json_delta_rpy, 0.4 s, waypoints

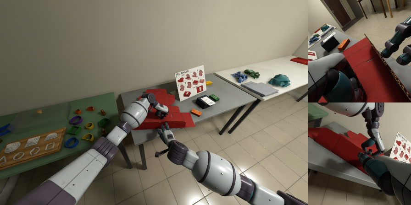R 517 -85 808, 19 1 -98, 98 5 19, 34, tips 72 128 92, 38 174 124, 6 190 125. L 747 -74 798, 0 0 -100, -14 99 0, 0, tips 30 -54 100, 28 -50 149, 8 -54 93. Base. Head 0 42. Camera 155 -1 1516, 74 0 -67, 0 -100 0

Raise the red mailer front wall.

{"right": {"position": {"x": -25.1, "y": 0.2, "z": -5.9}, "rotation": {"roll": -0.2, "pitch": 0.5, "yaw": 0.1}, "grip": 0.27, "thumb": {"thumb_x": 0.0, "thumb_y": 0.1, "thumb_z": 0.0}, "index": {"index_x": 0.5, "index_y": 3.5, "index_z": -4.6}, "middle": {"middle_x": 0.8, "middle_y": -2.5, "middle_z": 3.5}}, "left": {"position": {"x": -1.1, "y": 4.7, "z": -11.7}, "rotation": {"roll": 0.3, "pitch": 0.1, "yaw": 0.0}, "thumb": {"thumb_x": 0.0, "thumb_y": -0.3, "thumb_z": -0.3}, "index": {"index_x": -0.3, "index_y": 0.0, "index_z": 0.0}, "middle": {"middle_x": 0.0, "middle_y": 0.0, "middle_z": -0.1}}, "base": {"forward": 0.1, "left": -0.1, "turn_left": 0.0}}
